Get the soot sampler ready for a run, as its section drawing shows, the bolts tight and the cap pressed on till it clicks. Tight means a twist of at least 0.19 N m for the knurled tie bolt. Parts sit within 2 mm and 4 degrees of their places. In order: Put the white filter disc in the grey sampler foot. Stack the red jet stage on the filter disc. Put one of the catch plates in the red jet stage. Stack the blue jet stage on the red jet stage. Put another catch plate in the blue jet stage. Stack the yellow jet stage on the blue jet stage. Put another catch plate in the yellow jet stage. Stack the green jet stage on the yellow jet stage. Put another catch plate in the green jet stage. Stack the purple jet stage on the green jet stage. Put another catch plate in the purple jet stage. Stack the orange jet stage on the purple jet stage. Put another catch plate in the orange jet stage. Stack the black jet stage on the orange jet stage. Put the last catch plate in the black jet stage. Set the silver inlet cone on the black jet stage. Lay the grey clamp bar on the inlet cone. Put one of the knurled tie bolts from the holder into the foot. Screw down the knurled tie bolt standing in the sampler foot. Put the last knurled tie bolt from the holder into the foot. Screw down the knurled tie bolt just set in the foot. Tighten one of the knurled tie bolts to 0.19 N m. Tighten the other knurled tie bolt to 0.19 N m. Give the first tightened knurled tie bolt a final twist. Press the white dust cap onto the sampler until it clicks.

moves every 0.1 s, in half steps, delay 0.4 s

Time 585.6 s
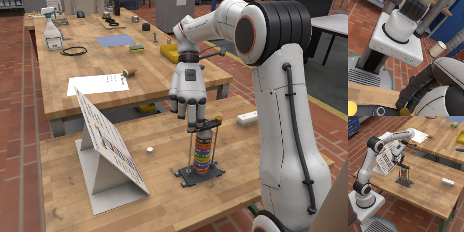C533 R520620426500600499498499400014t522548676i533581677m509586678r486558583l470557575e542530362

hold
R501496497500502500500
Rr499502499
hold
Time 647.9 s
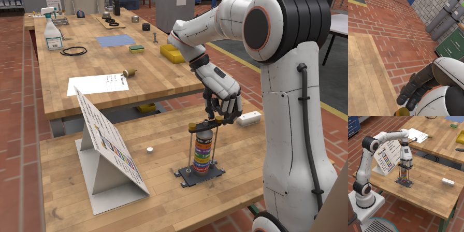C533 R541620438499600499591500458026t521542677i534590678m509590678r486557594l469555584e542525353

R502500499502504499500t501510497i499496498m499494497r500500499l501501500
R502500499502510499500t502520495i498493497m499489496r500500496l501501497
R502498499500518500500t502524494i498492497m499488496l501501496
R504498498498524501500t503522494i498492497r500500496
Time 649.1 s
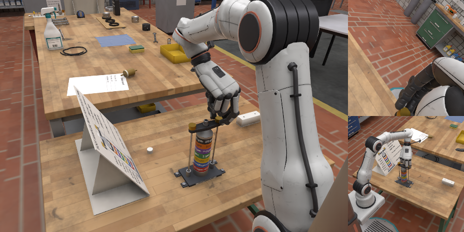C533 R541620438500600500576500434014t517548676i534580677m509587679r486557586l471557578e542528359

R502498495500530500500
R502498495500530500500r500502499l500501499
R502498495500526500500
R500498496501520502500t513530489i498491496r500502499
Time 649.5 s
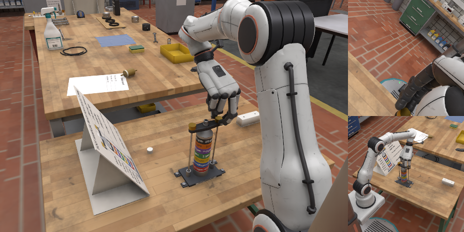C533 R542620438500600500560500420014t516548676i533579677m509587679r486558581l470559574e543530363

R501498497499512503500
hold
R501498497500502500500
hold
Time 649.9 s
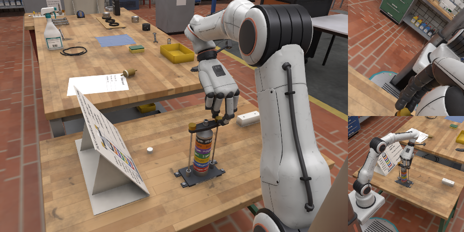C533 R543620438500600500543500410014t517548676i533579677m510587678r486560580l469560572e544532366

Rt510527491m498484493
Rt505512497i499495499m499493498
Rt500499500i500501500m501500500
Rm501501500
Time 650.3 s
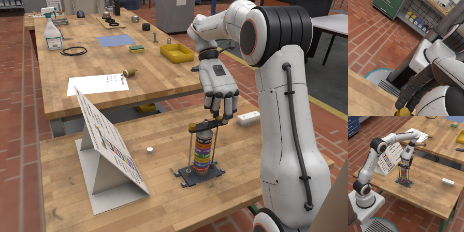C533 R542620438500600500538500408014t519548676i534580677m510587678r486561580l469560572e545532367

R501498497t500499500i500502500m501502500
Rt500499500i500502500m500502500
Rt501497500i500504500m500504500
Rt502494499i500509500m499505499r500497504l501498505
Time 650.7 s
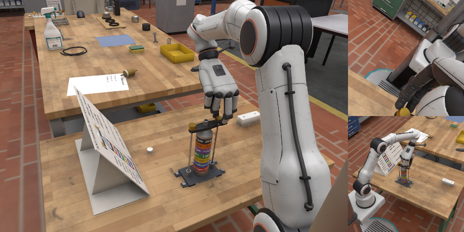C533 R542620438500600500538500408016t518547677i534581678m509587679r486561580l469560572e545532367

Rt503496500m499502499r500498504l500498504
Ri499505500r500497509l501497508
Rr500499506l500499505
Rl500500504
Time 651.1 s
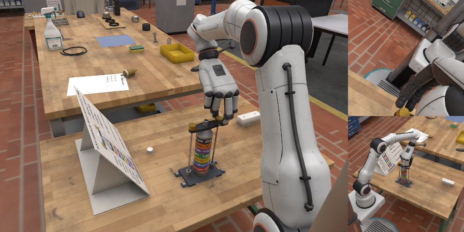C533 R542619438500600500538500407023t519544677i534585677m510591679r486561580l469560572e545532367

Rt500501500r500500503l500500502
Ri500501501r500500503l500500502
Rr500500503l500500502
Rt500499500i500502500m500501500r500500503l501500502
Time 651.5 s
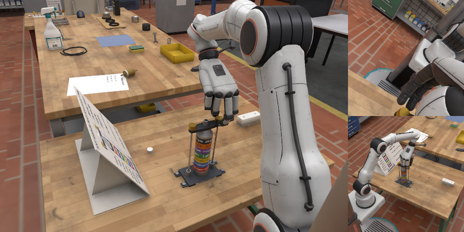C533 R542619438500600500538500407030t521540677i533591678m509592678r486558589l469557580e545532367

Rt500498500m500502500r500499502
R501496497500498500500l501499501
R501490497l500499501
R501484497500498500500l500499501
R502478499500498500500
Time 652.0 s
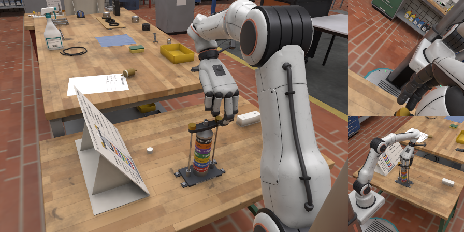C533 R542619438500600500538500407030t521541677i533592678m509592678r486558592l469557583e545532367

R502474499500496500500
R502474499
R501474497500498500500
R498480496500498500500
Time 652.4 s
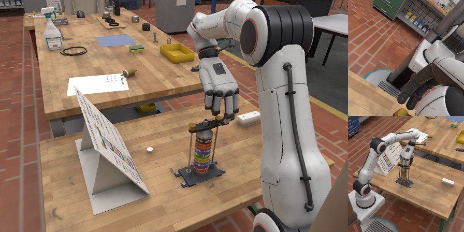C533 R542618438500600500539500408033t521539677i533594678m509594678r486557594l470556584e545532366

R493486495500498500500
R486492492500496500500
R477496488
R469498481500498500500
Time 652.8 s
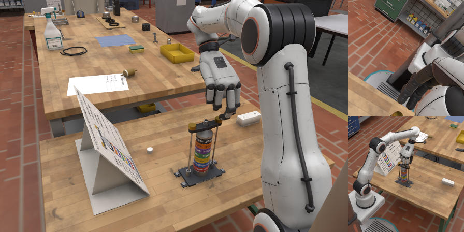C533 R543612438500600500541500409033t521539677i533594678m509594678r486557594l470556584e545531365

R463498479500498500500
R460498477500496500500
R455498477
R455498477500498500500
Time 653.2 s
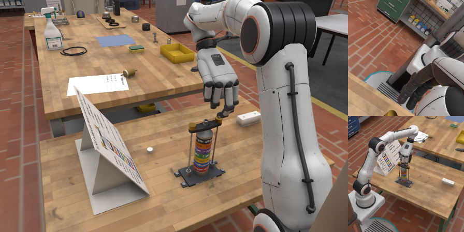C533 R539611436499600500543500410033t521539677i533594678m509594678r486557594l470556584e544530364

R460500477500498500500
R462500477
R467498482499496503500
R476498486
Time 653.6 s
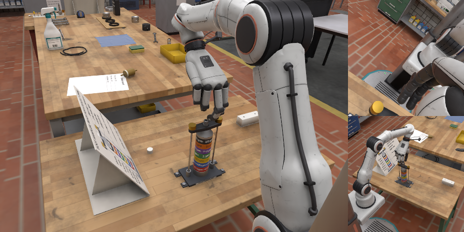C533 R530610432500600500545500411033t521539677i533594678m509594678r486557594l470556584e541529361

R484500488500498500500
R492504493500498500500
R498510496
R504516498498496501500
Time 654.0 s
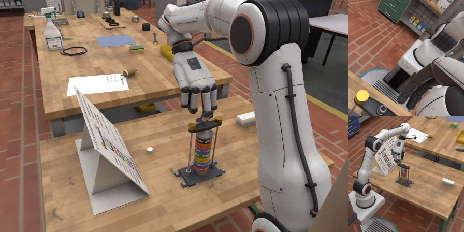C533 R521611428500600500547500411033t521539677i533594678m509594678r486557594l470556584e538529359

R504520498
R501520497501498502500
R501522497501498502500
R503518496500496500500
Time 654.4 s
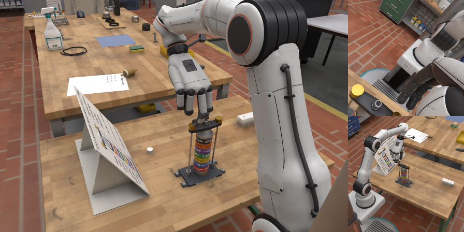C533 R519612426500600500548500412033t521539677i533594678m509594678r486557594l470556584e537529358

R504516498
R502510499
R502504499501498502500
R501500497
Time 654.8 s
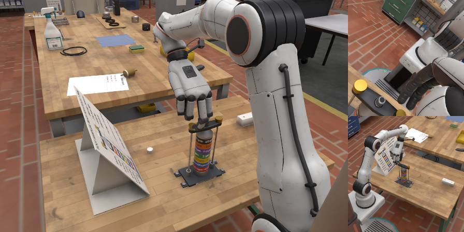C533 R519617426500600500550500413033t521539677i533594678m509594678r486557594l470556584e537529359

hold
hold
Rt500501500m500499500
Rt500505500i500496500m500495500
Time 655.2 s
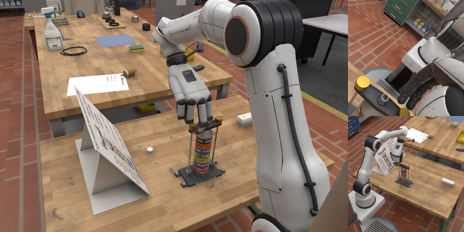C533 R519620426500600499552500414033t521539677i533594678m509594678r486557594l470556584e537529359

hold
Rt500505500i500496500m500495500
Rt500505500i500496500m500495500
Rt500504500i500496500m500495500
Rt500499500i500496500m500498500
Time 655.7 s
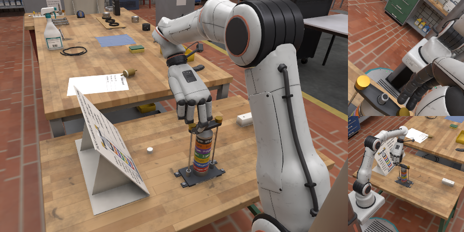C533 R519620426499600500552500415028t521542677i533592678m509592678r486557594l470556584e537529359

R502498499500504500500i500496500m500500499
R502500499500510500500i500496500
R504500498500516500500i500496500
R504498498500522500500t500501500i500495500
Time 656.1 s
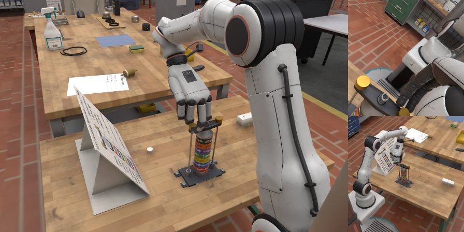C533 R519619426499600500552500415020t521545677i533587678m509587679r486557594l470556584e537529359

R502500499500526500500t501509498i499497499m500497499r500500499l500500499
R502500499500528500500t502520494i498493497m500492497r500500496l501501497
R502500499501528502500t503528491i498489495m499487495l501501496
R501498497501526502500r500500496l501501496
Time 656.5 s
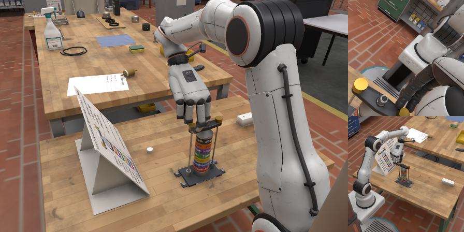C533 R519620426500600500544500410020t521544677i534582678m509588678r486557594l470556584e537530360

R501498497501526502500t503518495i499492497m499489496r500500496l501501496
R501498497501528502500r500500496
R500498496501528502500t505521493i498492497m499487495r500501496l500501497
R500498496500528500500t506524492i497491497m499485494r500501496l500500497
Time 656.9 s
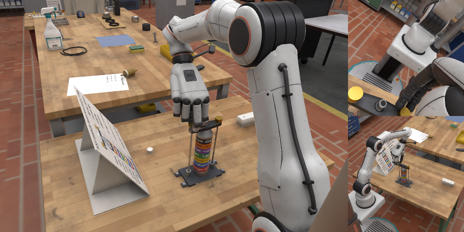C533 R520620426500600500525500403014t520548676i533580677m509587678r486557590l470557581e539530362

R501498497500528500500t507526491i497491496m499484493r500501496l500501497
R501498497501528502500r499501496l500501497
R498496496501524502500l500501497
R498496496501518502500t509525491r499502498
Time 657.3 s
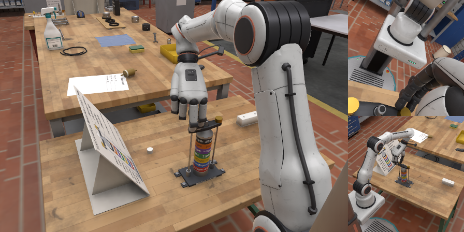C533 R520620426500600500505500400014t518548676i534579677m509588678r486557585l470558577e541530362

R499496498501510502500
hold
Rt510525491i498491497r500502499l500501499
hold
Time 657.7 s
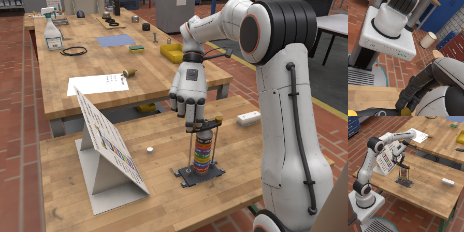C533 R520620426500600500486500401013t517549676i533579676m508588678r486558581l469559573e543530362

Rt509523492i498492497m500485493
Rt504510497i499497498m500493497r500499500l500499500
Rt499500500i500500499m499500500
Rt500499500i500501500m500501500
Rt500498500i500502500m500501500
Rt500498500i499502500m500502500
R499498498t500497500i499503500m500504500
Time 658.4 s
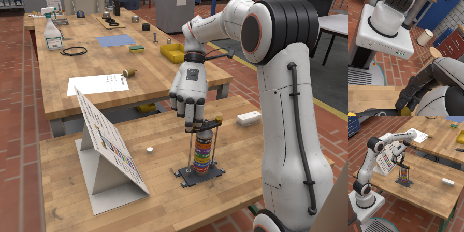C533 R520620426500600500484500401014t518549676i533579676m508589678r486560580l468559572e544529362

Rt502495500i500509501r500499502l502497504
Rt503496501i500510501m501501500r500498509l501497508
Ri500509501r500498507l501498506
Rt502499501i500503501
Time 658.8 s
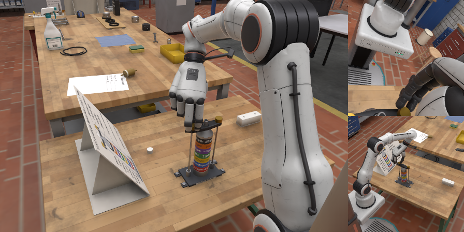C533 R520620426500600500483500401020t517546676i533583677m508591678r486560580l468559572e544529362

Ri500499500m500499500r500500503l501500502
Rl501500502
Rr500500503l500500502
Rr500500503l500500503
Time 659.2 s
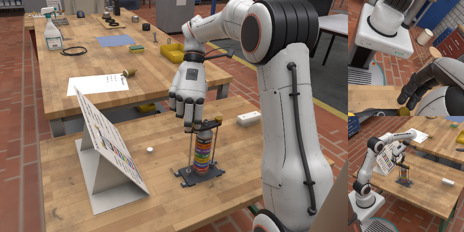C533 R520620426500600500483500401031t520541677i533594678m509593678r486557587l469556579e544529362

Rr500500503
R501498497500494500500r500500503l501500503
R501498497500486500500
R501498497500476500500
R502500499500468500500
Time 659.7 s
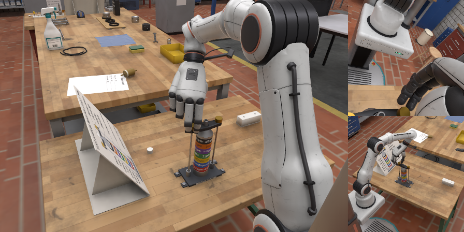C533 R520620426500600500483500401030t521541677i533592678m509592678r486557591l469556581e544529362

R502500499500464500500
R500498500499464498500
R500498500499464498500
R501500497502462499500
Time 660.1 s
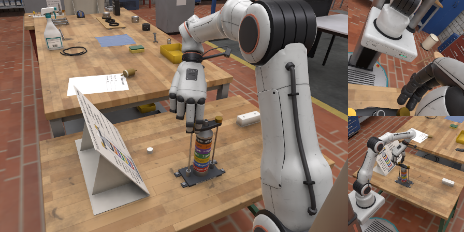C533 R520619426499600500493500400030t521541677i533592678m509592678r486557594l470556584e543530362

R501500497502462499500
R501498497499462498500
R500498500499470498500
R500500500500476500500
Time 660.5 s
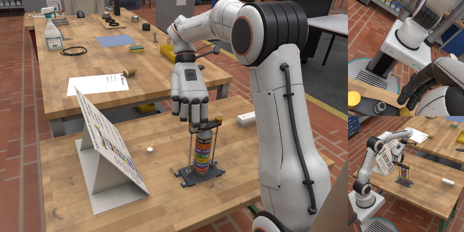C533 R520620426499600500521500402030t521541677i533592678m509592678r486557594l470556584e540530362

R502498499502486499500
hold
hold
hold
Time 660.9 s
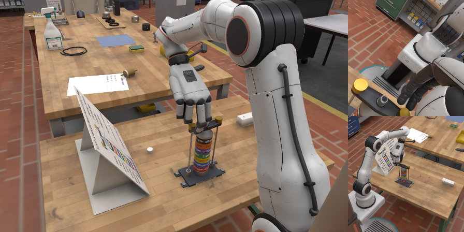C533 R519620426499600500546500411030t521541677i533592678m509592678r486557594l470556584e537530360

Rt501505500i500497501m500495500
Rt501506500i500496501m500494500
Rt501506500i500495500m500494500
Rt500506499i500493499m500499499
Rt500501499i500493499
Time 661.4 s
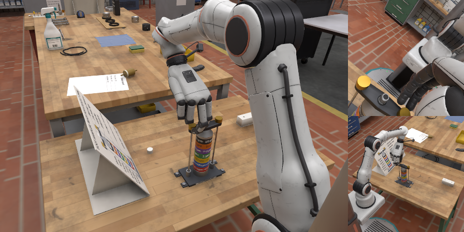C533 R519620427500600500552500414030t521541677i533592678m509592678r486557594l470556584e537529359

hold
Rt500504499i500499499m500498499
R502500499500506500500t501515496i499495498m500493498r500500498l500500498
R502500499500514500500t502525492i498490496m499489496r500500496l500500496
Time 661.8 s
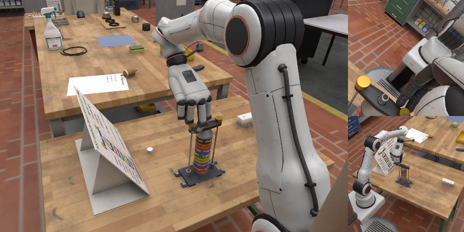C533 R519620426500600500552500414020t521546677i533586678m509588679r486557594l470556584e537529359

R504500498500520500500t503530490i498487496m499486495r500500496l501500496
R504498498501524502500r500500496l501501496
R503498496501526502500i498488496r500500496l501501496
R503498496501528502500t505528490m500486494r500500496
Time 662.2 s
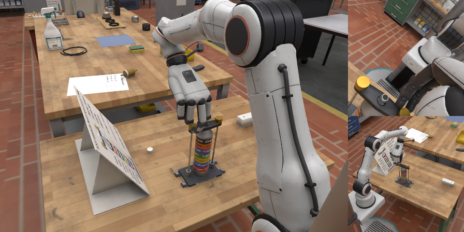C533 R519620426500600500550500413018t521547677i534584678m509588678r486557593l470556584e537529359

R503498496498528501500r500501496l500501497
R503498496498528501500t507528490i498491496r500501496l500501497
R503498496501528502500
R502498495501528502500t509528490r499501496l500501497
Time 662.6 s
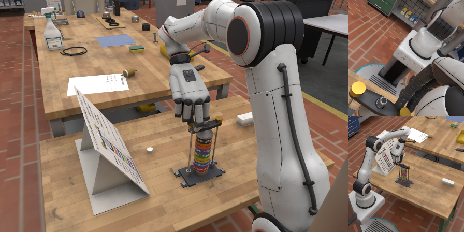C533 R519620426500600500535500406014t519549676i534582677m509587678r486557588l471557579e538530361

R500498496501528502500
R500498496501528502500t512528490m498484493r499502498l499501498
R500498496500530500500
R500498496500528500500i498492497r500502499
